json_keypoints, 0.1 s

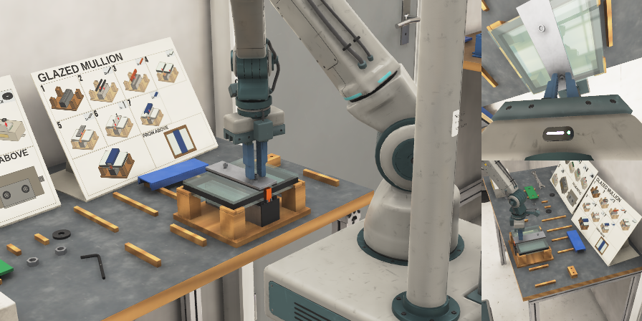R 463 -45 962, 0 0 -100, -24 -97 0, 15. Base. Camera -609 947 1558, 70 -62 -36, -67 -74 -3
{"arm": {"points": [463.0, -45.2, 1082.5, 467.1, -28.6, 962.5, 458.9, -62.1, 962.5]}, "base": [0.0, 0.0, 0.000]}

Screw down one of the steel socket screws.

{"arm": {"points": [461.2, -47.0, 1082.4, 464.7, -32.3, 962.4, 457.6, -62.0, 962.4]}}
